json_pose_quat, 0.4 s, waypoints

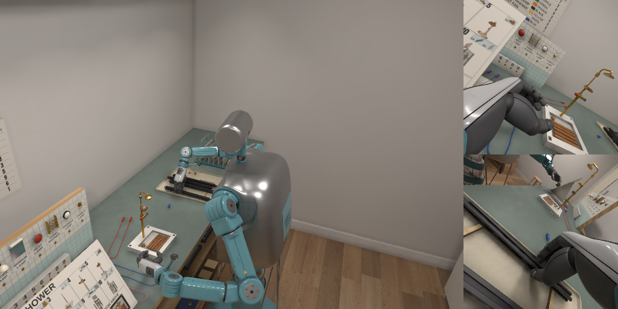R 518 -274 26, 0 0 -100, 1 100 0, 10, tips 15 34 124, 21 59 125, 5 59 125. L 348 303 111, 36 -89 -26, -93 -38 0, 31, tips 15 -23 125, 21 -70 125, 4 -70 125. Base. Camera -260 1200 1125, 28 -85 -46, -94 -34 6
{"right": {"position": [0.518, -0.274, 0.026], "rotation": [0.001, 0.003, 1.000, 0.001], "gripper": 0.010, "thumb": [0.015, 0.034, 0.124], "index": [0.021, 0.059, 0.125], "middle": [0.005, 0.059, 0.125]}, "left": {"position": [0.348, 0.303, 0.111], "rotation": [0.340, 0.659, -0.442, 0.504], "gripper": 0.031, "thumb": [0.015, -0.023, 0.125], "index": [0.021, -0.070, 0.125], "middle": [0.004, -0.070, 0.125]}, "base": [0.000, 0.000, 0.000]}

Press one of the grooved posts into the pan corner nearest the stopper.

{"right": {"position": [0.517, -0.273, 0.066], "gripper": 0.000, "thumb": [0.016, 0.048, 0.119], "index": [0.020, 0.050, 0.122], "middle": [0.005, 0.053, 0.123]}, "left": {"thumb": [0.016, -0.023, 0.125], "middle": [0.004, -0.069, 0.125]}}
